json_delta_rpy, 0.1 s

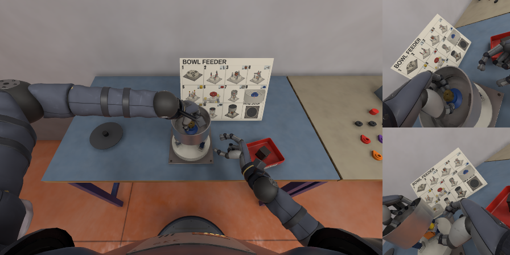R 434 -112 124, 47 82 -31, 87 -50 -1, 46, tips 15 17 124, 24 77 126, 6 77 125, -10 40 66, -21 39 59. L 500 3 165, 0 0 -100, -85 53 0, 33, tips 15 -22 124, 24 -71 125, 6 -71 125, -10 -41 66, -21 -39 60. Base. Head 0 55. Camera 122 1 679, 57 0 -82, 0 -100 0

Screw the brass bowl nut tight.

{"right": {"grip": 0.47}, "left": {"rotation": {"roll": 0.1, "pitch": 0.1, "yaw": 10.8}}}
